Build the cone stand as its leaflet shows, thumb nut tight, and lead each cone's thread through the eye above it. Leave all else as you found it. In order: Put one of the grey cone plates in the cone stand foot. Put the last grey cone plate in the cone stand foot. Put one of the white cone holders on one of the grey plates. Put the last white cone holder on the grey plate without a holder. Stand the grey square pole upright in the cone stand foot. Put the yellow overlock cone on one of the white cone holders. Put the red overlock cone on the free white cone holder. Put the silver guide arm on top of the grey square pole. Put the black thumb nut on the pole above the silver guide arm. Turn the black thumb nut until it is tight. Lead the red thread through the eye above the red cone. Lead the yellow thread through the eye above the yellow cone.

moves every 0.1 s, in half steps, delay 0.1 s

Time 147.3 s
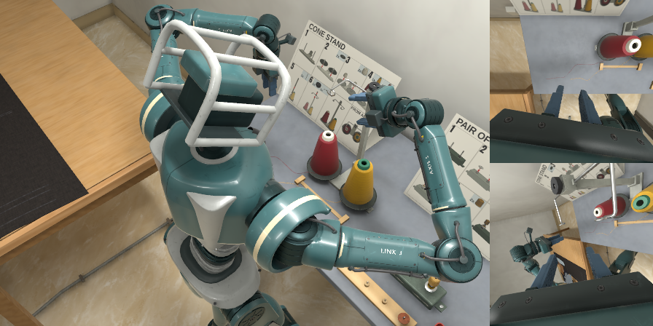C551 R553713461453557567533582453055e584714357 L499746518500600500549500413030e429693537

L443582522498396501500
L443582522498396501500
L444582524501396502500
L444582524501396502500
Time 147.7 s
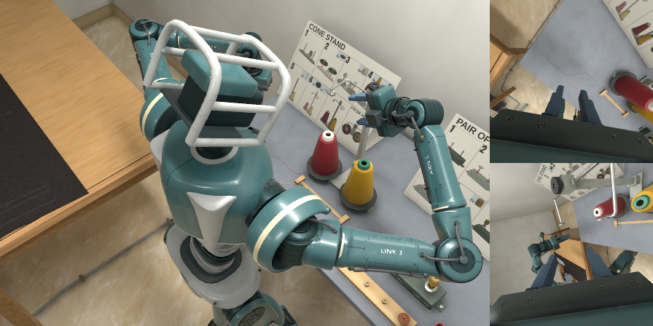C551 R553713461453557567533582453055e584714357 L487763523500600499596500471030e415702535

L445582521500396500500
L448582522500400500500
L455586518500416500500
L467594515500434500500
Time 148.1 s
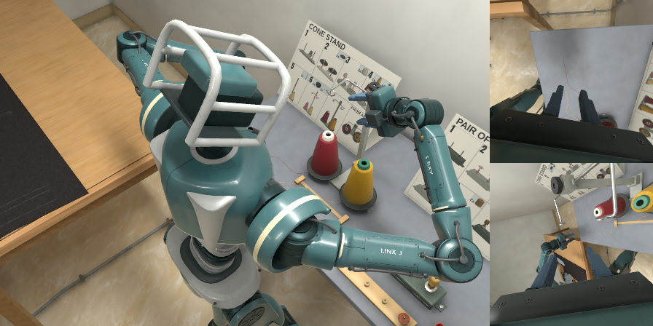C551 R553713461453558567533582453055e584714357 L475781527500600500591500542030e404708531

L480602510500460500500
L490604503500482500500e534508517
L497588499
L501562502
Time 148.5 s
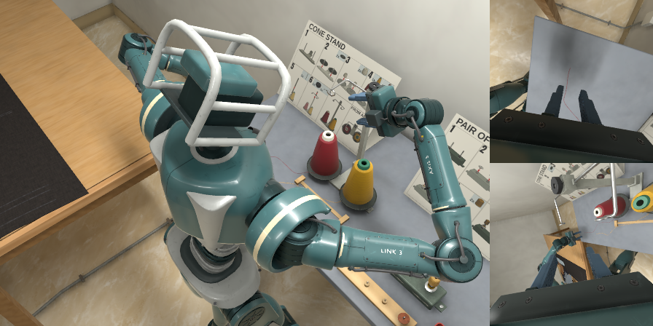C551 R553713461453558567533582453055e584714357 L471802528500600500577500564030e405710532

L500532500
L500510500
hold
hold
L496514498500494500496
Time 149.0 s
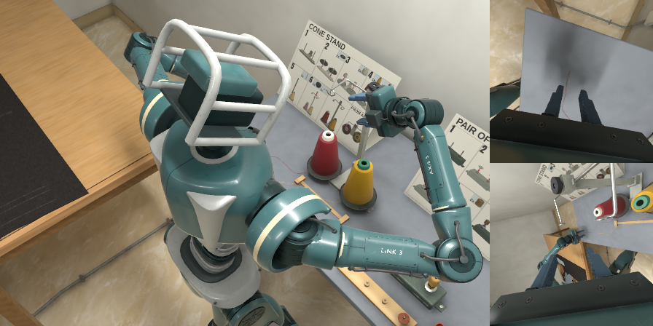C551 R553713461453558567533582453055e584714356 L471808529500600500577500564030e409712533

L492528495498490501500
L491534493498490501496
L491530493500490500500
L495518496500494500496
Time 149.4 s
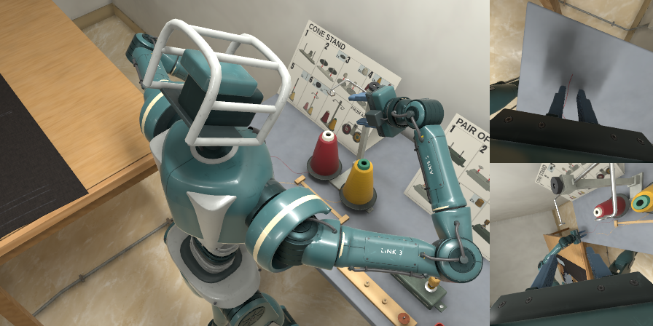C551 R553713461453558567533582453055e584714356 L470813528499600500574501568022e411713534

hold
L502500499499500498497
hold
L500500500
